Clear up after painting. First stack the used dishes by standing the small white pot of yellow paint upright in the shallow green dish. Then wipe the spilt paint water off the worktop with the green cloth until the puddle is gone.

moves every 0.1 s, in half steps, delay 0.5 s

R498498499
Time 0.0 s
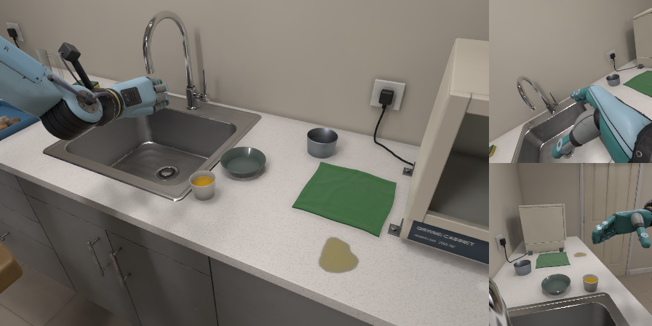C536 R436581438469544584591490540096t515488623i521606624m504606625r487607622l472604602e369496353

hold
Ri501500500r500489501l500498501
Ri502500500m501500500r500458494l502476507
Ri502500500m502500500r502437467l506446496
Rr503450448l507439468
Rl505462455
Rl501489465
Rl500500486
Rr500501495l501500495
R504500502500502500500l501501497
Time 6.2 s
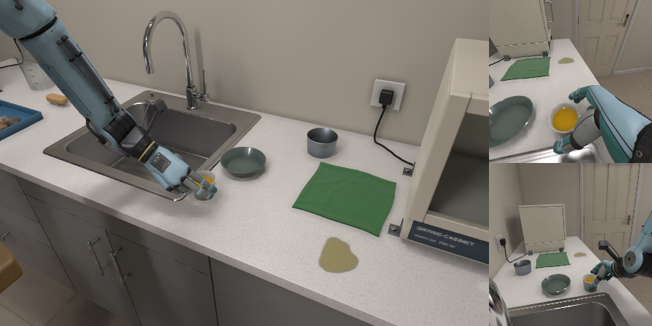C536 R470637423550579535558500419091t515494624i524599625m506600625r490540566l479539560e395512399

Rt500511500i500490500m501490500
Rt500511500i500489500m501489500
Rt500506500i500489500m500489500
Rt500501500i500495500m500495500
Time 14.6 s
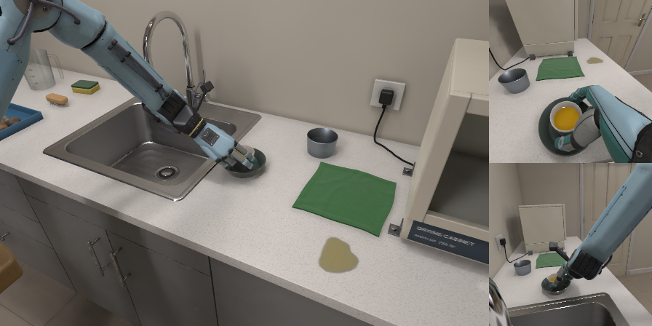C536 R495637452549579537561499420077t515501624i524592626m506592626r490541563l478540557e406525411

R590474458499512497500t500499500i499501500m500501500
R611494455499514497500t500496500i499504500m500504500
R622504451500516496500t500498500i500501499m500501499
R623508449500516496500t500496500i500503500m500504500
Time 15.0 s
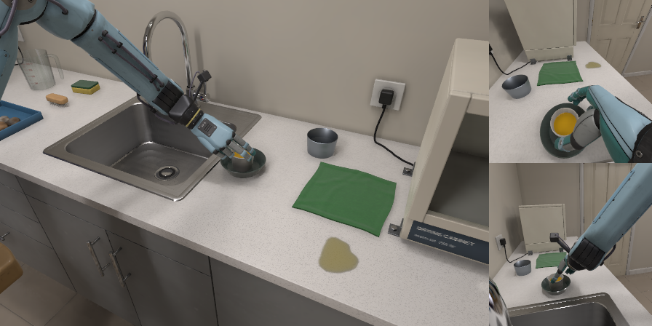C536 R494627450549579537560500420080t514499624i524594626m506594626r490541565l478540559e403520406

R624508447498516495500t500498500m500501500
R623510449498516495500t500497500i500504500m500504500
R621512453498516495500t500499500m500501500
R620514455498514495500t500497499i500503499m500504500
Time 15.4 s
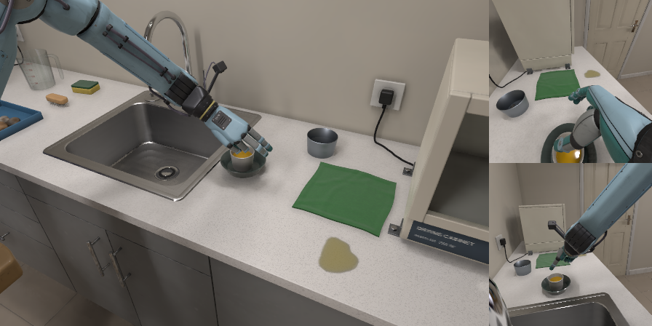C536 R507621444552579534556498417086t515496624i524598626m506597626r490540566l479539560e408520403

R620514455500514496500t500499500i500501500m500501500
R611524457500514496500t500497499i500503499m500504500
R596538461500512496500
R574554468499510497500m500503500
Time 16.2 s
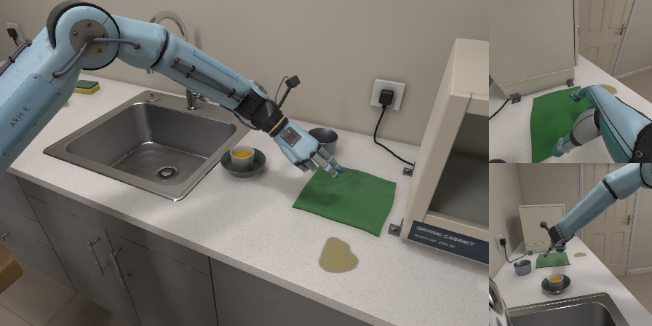C536 R550626428560577522540495408096t515490624i524604625m507603625r490540566l479539560e434540403

R505514494499502497500
hold
hold
hold
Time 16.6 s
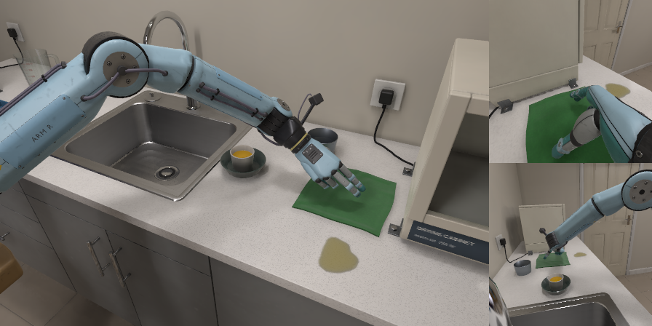C536 R561637423562576518534494406096t515488623i524606624m507606625r490540566l479539560e443554404

hold
hold
hold
R496496500
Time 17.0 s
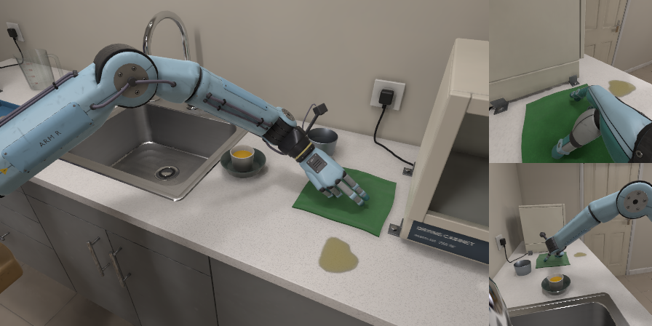C536 R564641422563575517533493406096t515488623i524606624m507606625r490540566l479539560e445558405

hold
hold
hold
hold
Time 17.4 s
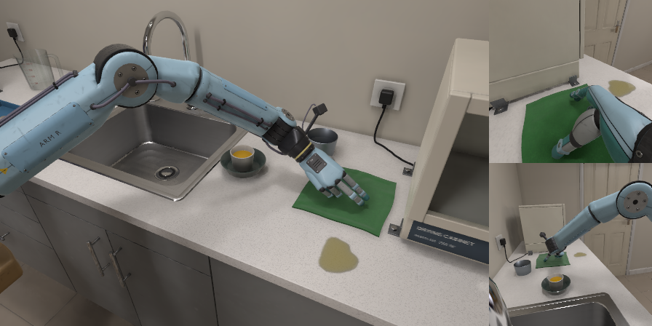C536 R564641422564575516533493406096t515488623i524606624m507606625r490540566l479539560e445558405

R498502499
R498508499
R496510498
R496508498
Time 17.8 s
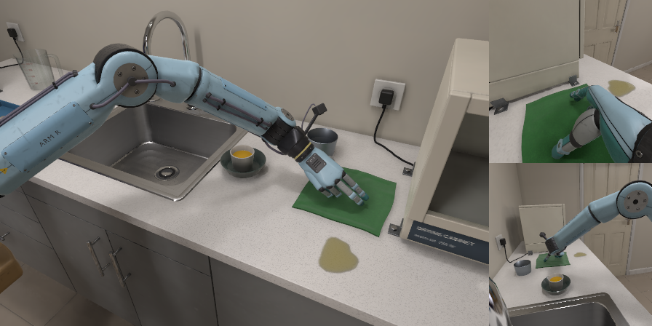C536 R563641422564575516533493406096t515488623i524606624m507606625r490540566l479539560e445558405

R496506498
R498504499
R498504499
R498504499t499504501i500498501m500498500
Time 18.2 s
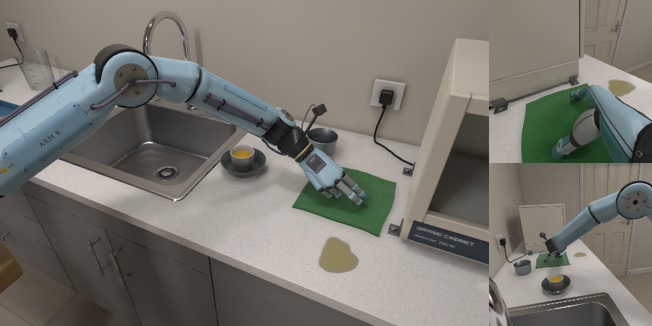C536 R563642422564575516533493406096t515488623i524606624m507606625r490540566l479539560e445558405

Rt499505502i500499501m499500500
R500502500t499516504i500494502m499494501r500500499l500501499
R500502500500500500500t499533503i499486503m499485501r500500497l500500498
R502502501t500548499i499479503m499476500l501500497
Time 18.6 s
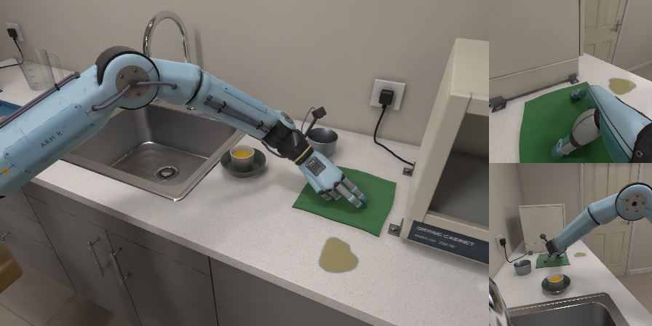C536 R563644422564575516533493406096t515488623i524606624m507606625r490540566l479539560e445559406

Rt500544494i499480502m499478499r500500497l501500497
R502504501t500533489i499481499m499478497r500500497
Rt501522487i499476493m499474494r500500497l500500497
Rt500509494i500484494m499481496l500500498
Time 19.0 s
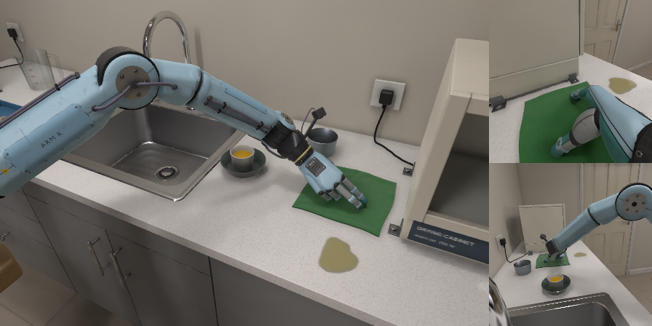C536 R563644422564575517533493406096t517491624i524603625m507606625r490540566l479539560e445559406

R500502500t499492502i501497497m499495499r499500500l501500500
R502500501t498482506i501501500m500501502r500500502l500500503
Rt497472508i501507502m500507504
R502500501i501504501m500505504r500501504l500499503
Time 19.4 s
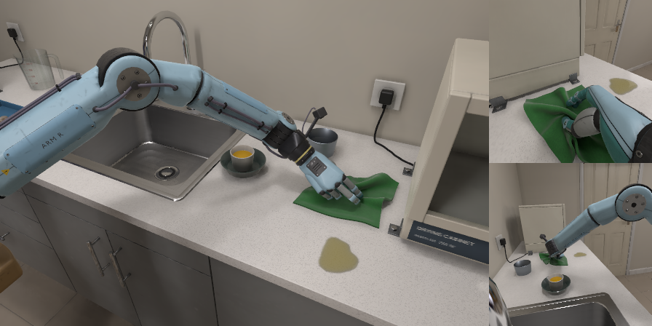C536 R564644422564575516533493406022t518543621i522578628m507582625r490540562l479539556e445560406

Ri500504501m500507504l500500502
R503504499t499500500i500498500m500502502r500500503l500500502
Rt499504500i500500501
R503504499t500514497i500495499m499497499r500500499l500501500
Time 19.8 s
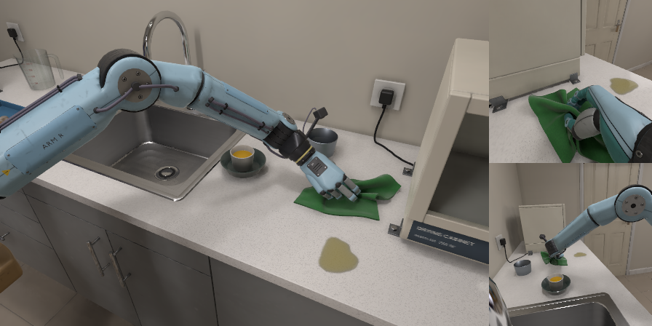C536 R564644422564575516533493406007t517545618i523568624m506567621r490540561l479539555e446561405

R502502501t502527492i499489497m499490497r500500497l500501498
R502502501t504538484i498481494m499482494l501500497
Rt504533483i498482494m499482493r500500497l501500497
R500502500t503524487i498485495m499485495r500500497
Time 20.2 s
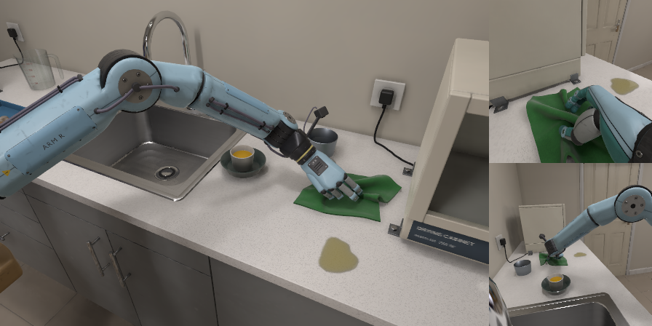C536 R565644422564575517533493406035t516522625i524573625m507571625r490540565l479539559e446561405

Rt503524486i498484495m499486495r500500497l500500498
R501504503t503525485i498483494m499485494r500500497l500500498
R501504503t504526484i498481493m499485493l500501498
R501504503t504527484m500484493r500501497l500501498
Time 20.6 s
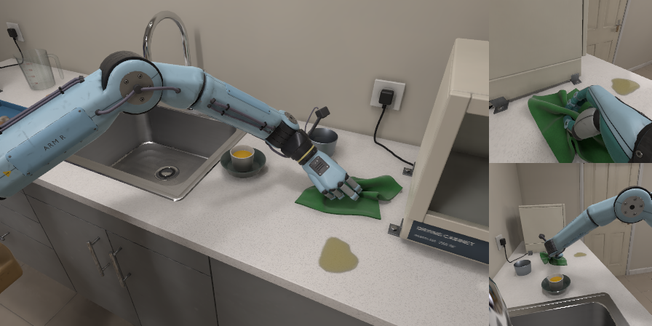C536 R566644422564575516533493406008t517542620i523564624m506565623r490540564l478540558e446562405

R501504503l500501498
Rt504528484i497481493l500501498
Rt503528483m498484493r499501499
Rt503529483i496480492l500501499
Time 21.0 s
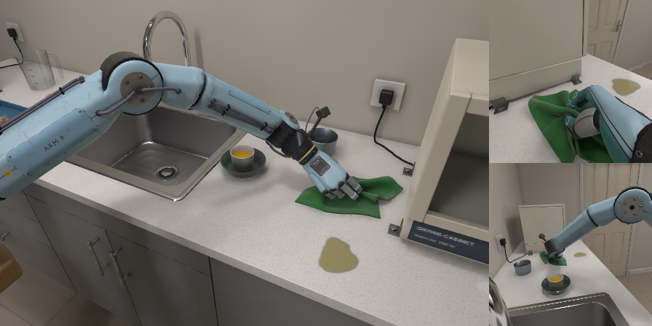C536 R566644422564575516533493406001t517546619i523562624m506561622r491540560l479540555e447562405

Rm497483493r499501499
Ri496479492m497483492r500502499
Rt503530482m498482492
Ri498478491
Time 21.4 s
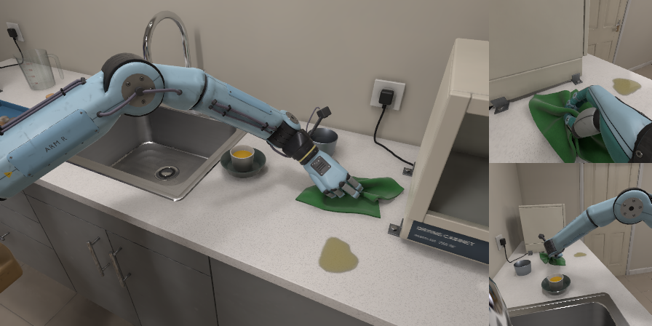C536 R567644423564575516533493406000t518546620i524562624m508560623r491541557l478541552e447562405

hold
Rt504530481i497478491
Rt503530481
hold
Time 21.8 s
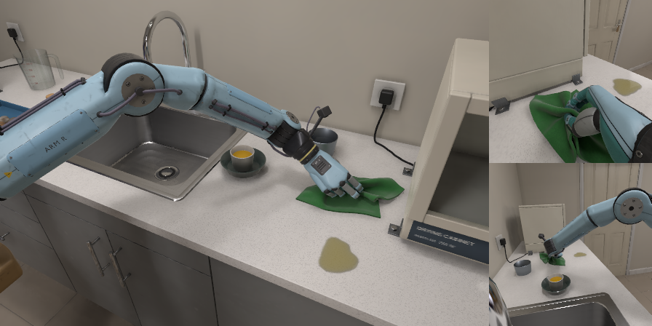C536 R567643423564575517533493406000t517546620i523562625m505559623r490542556l478542551e447562405

Rt503530481i495478491
Rm502487494
R497502501
R496492498
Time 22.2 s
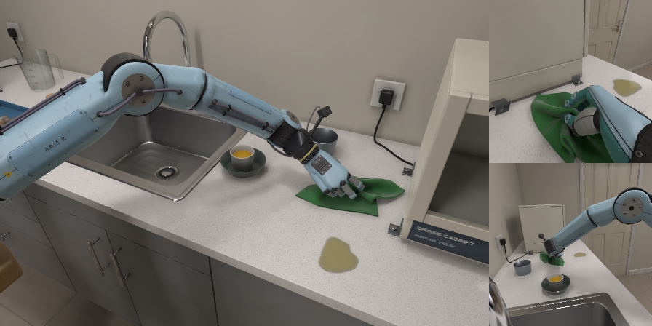C536 R567643422564575516532493406000t519547620i526561625m503553622r490543556l478542551e447562405

R494474495t503531481
R493446488502502501500i494477491
R491416481i494477490
R494390475500504500500t503531480i494476490
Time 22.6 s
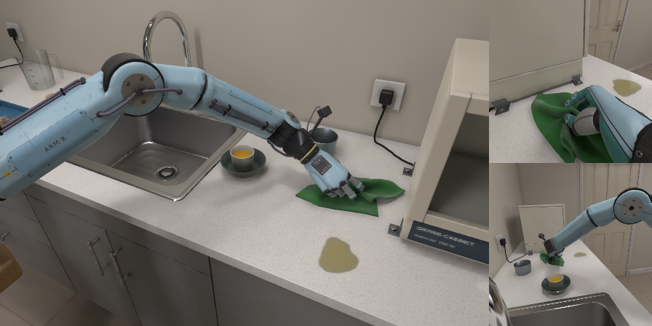C536 R567643422564575516533493406000t518547621i526561625m503553622r490543556l478542551e447562405

R491382467499504502500m503489494
R487386452499506502500
R478404433500508500500t502530480i488480492m502489494
R471436407500512500500m500488493e469432463
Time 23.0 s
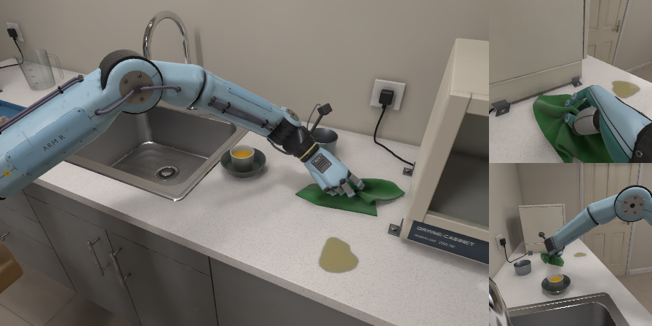C536 R567640422564575516532493406000t519548621i526562626m502551622r490543556l478542551e446560404

R464464388499512502500e469438463
R458484381499512502500i488478490
R453494379499512502500
R451500378499512502500i490476489
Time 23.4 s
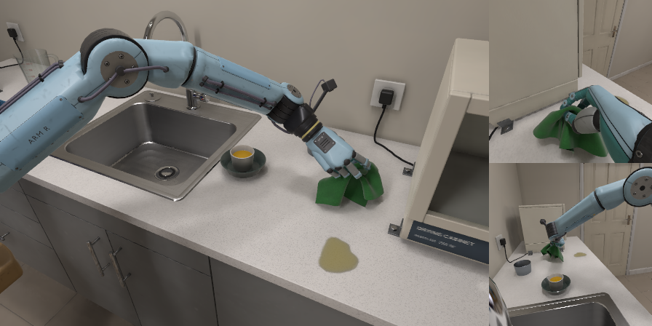C536 R566622417564576515530494405000t520550620i532559625m505550622r490543556l478542551e443548398

R451500373499514502500i495472488
R452498376501514503500
R455498380501514503500
R459508388499512502500
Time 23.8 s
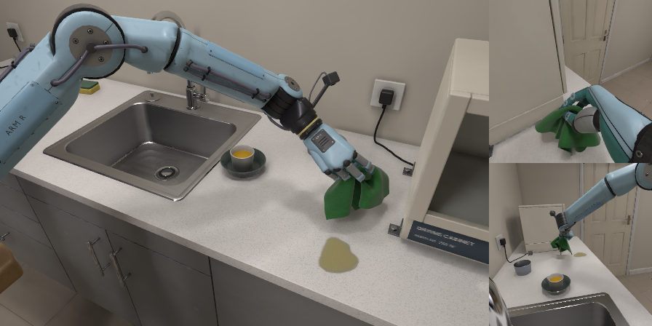C536 R561614400564576511524493403000t520551620i529561626m505551622r490543556l478542551e438537391

R466526407499510502500
R477550436
R487570467
R493582490500502500500e530540530
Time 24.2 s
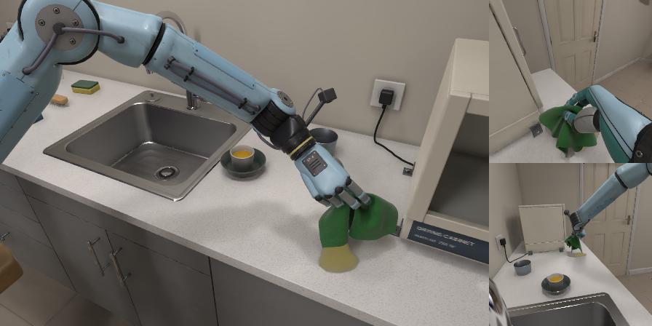C536 R553615379564577506517493402000t521551620i525564627m506550622r490543556l478542551e433529385

R496582503500502500500
R497580507
R499572506
R499560506
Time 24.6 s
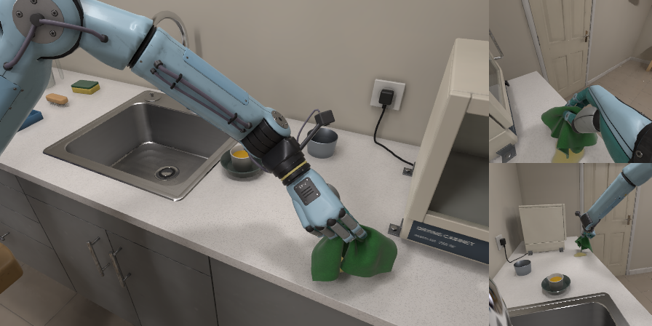C536 R547618362564577502511493401000t521551620i524564627m506550622r490543556l478542551e432526380

R499542502
hold
hold
hold
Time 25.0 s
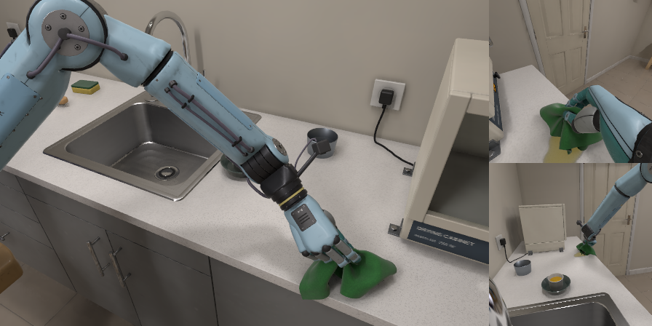C536 R547633361563577501510493401000t521551620i524564627m506550622r490543556l478542551e438534385

hold
hold
R493500501
R486502502
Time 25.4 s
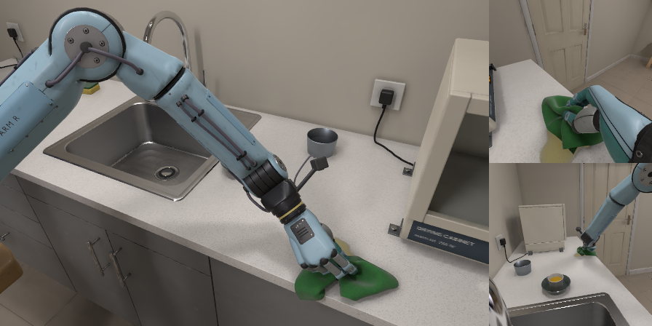C536 R547641362563577501510493401000t521551620i524564627m506550622r490543556l478542551e441539388

R475502506
R464500510
R458500520
R457502531
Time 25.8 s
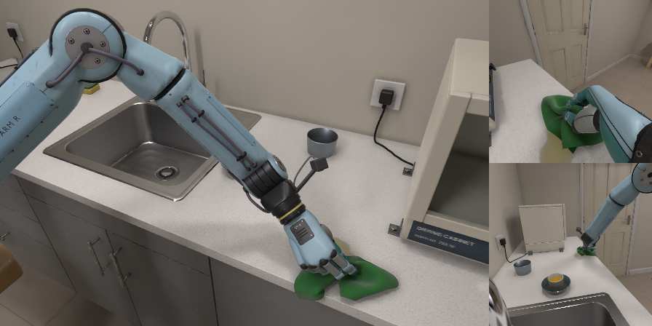C536 R547641362563577501510493401000t521551620i524564627m506550622r490543556l478542551e441539388

R465502541
R475500548
R489502552
R501502554
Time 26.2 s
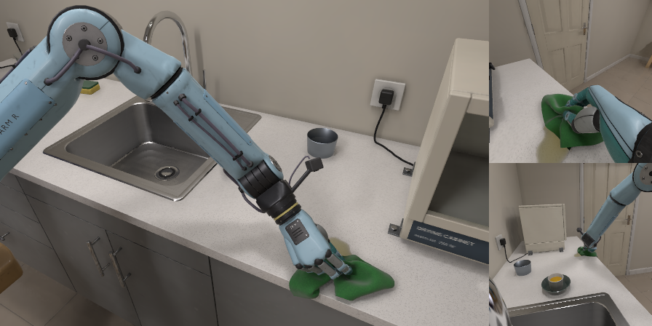C536 R544642363563577501510493401000t521551620i524564627m506550622r490543556l478542551e440538389

R517502550
R529502542
R540502532
R548502520
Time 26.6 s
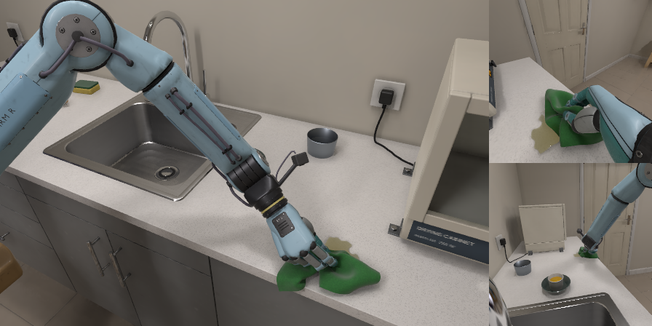C536 R539642368564577501510493401000t521551620i524564627m506550622r490543556l478542551e436536392

R550502506
R551500491
R545502475
R536502461
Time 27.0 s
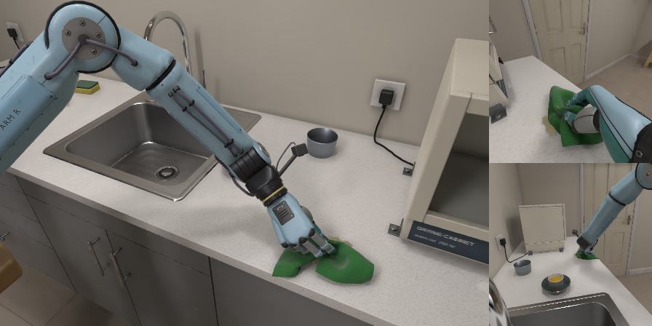C536 R540642376563577501510493401000t521551620i524564627m506550622r490543556l478542551e437538394

R522502453
R509502447
R492502446
R478502448
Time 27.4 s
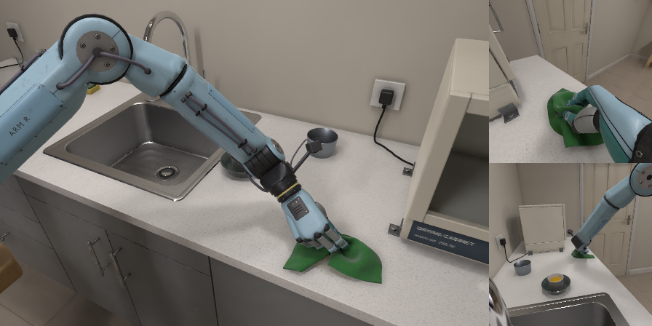C536 R548643378563578501510493401000t521551620i524564627m506550622r490543556l478542551e441542393

R464502459
R454502472
R447502486
R446502503
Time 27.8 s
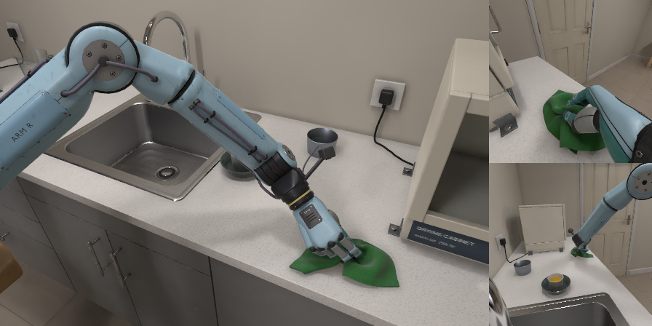C536 R553643372563577501511493401000t521551620i524564627m506550622r490543556l478542551e444544390

R451502519
R460502534
R473502545
R487502551
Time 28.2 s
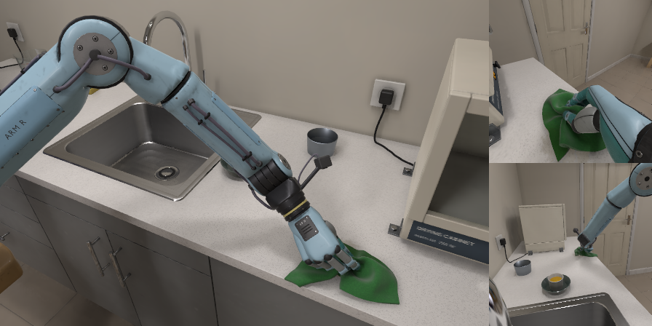C536 R550643366563577501511493401000t521551620i524564627m506550622r490543556l478542551e442541389

R507502552
R523502546
R537502535
R545502521
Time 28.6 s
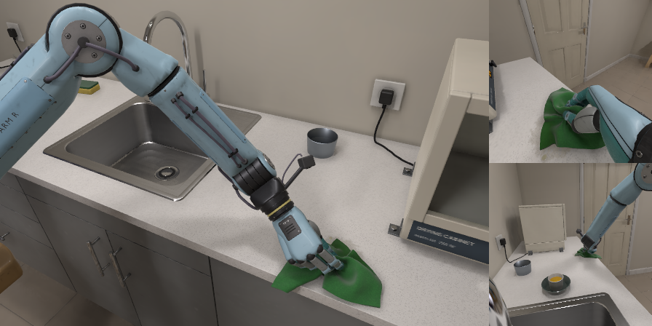C536 R541643367564577501510493401000t521551620i524564627m506550622r490543556l478542551e438537391

R548502500
R547502484
R536502466
R523502456
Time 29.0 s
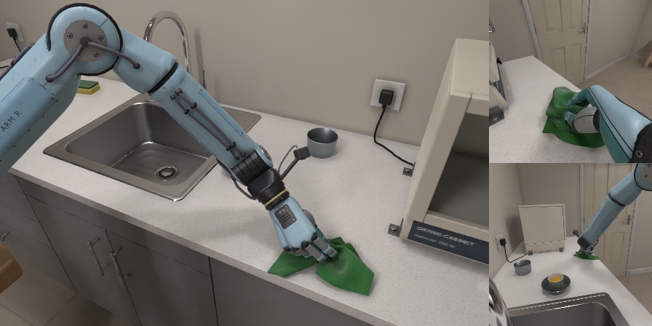C536 R541643375563577501510493401000t521551620i524564627m506550622r490543556l478542551e438538393

R504502449
R486502449
R468502459
R455502473
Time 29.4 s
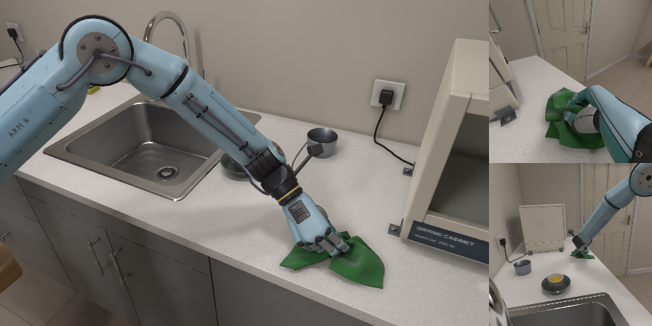C536 R549643376563578501510493401000t521551620i524564627m506550622r490543556l478542551e442542392

R450502494
R451502510
R461502531
R477502544
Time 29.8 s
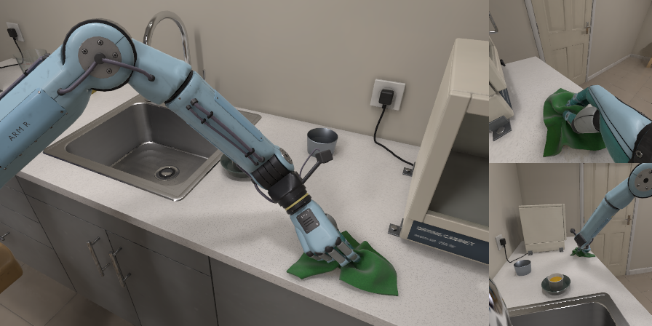C536 R551643369563577501511493401000t521551620i524564627m506550622r490543556l478542551e443542389

R496502547
R513502543
R521504532
R521504521
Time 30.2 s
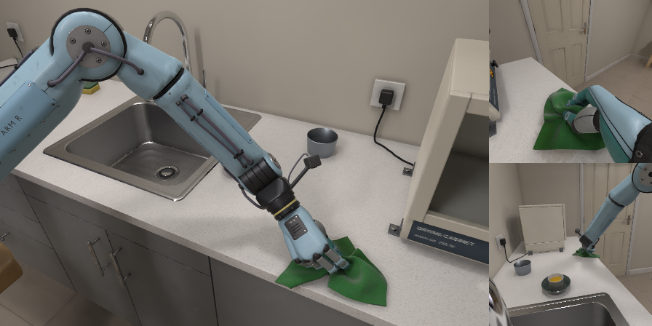C536 R544643367564577501510493401000t521551620i524564627m506550622r490543556l478542551e440539390

R516502512
hold
hold
hold
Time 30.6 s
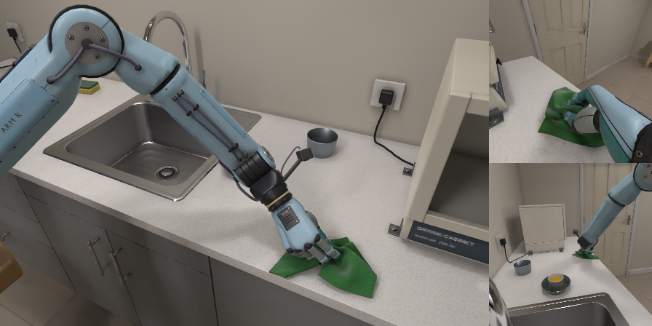C536 R542643373563577501510493401000t521551620i524564627m506550622r490543556l478542551e439539392

hold
R500490504
R502474510
R508446517501498498500
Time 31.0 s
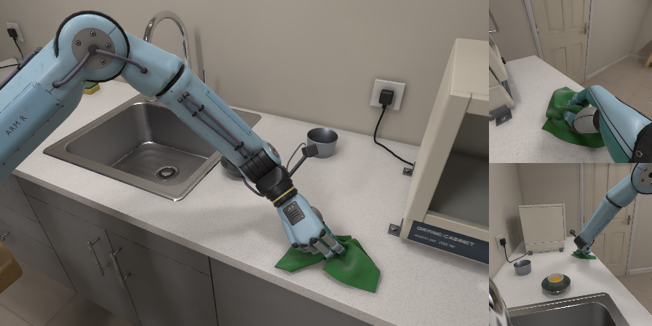C536 R545643376563577501510493401000t521551620i524564627m506550622r490543556l478542551e440540392

R512422526501496498500
R520406542501492498500
R524408562501490498500
R531432585501488498500
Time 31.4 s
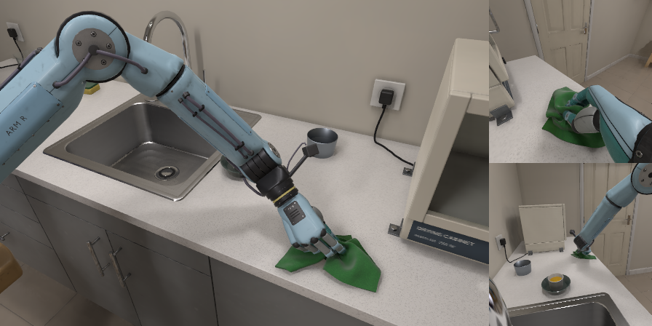C536 R545643376563577501510493401000t521551620i524564627m506550622r490543556l478542551e440540392

R536460607501486498500
R540484618501486498500
R542494623502484496500
R540500622502484496500
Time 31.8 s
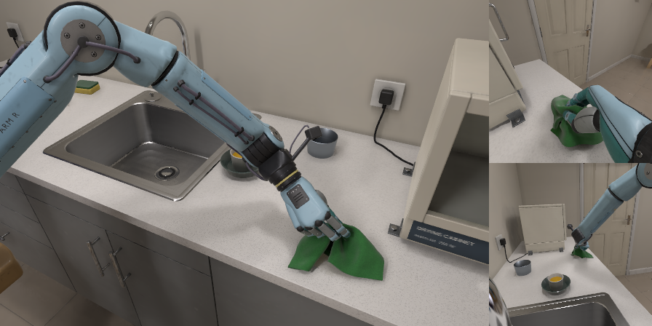C536 R548632380564577503513493401000t521551620i524564627m506550622r490543556l478542551e437536390

R539504620502484496500
R532520601502486496500
R525538578502488496500
R517558550501492498500e517558534
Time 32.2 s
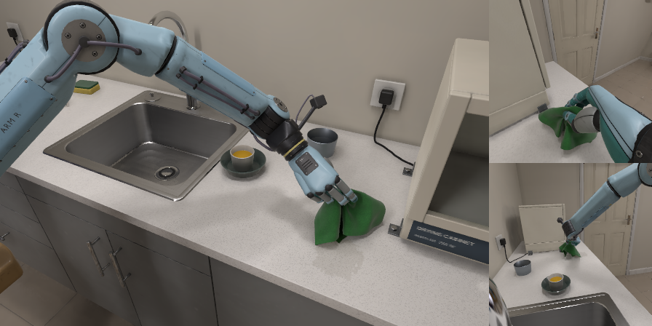C536 R554624397564577508520493402000t521551620i523564627m506550621r490543556l478542551e437537392

R508566526501494498500
R505560509
R501544498
R501524498
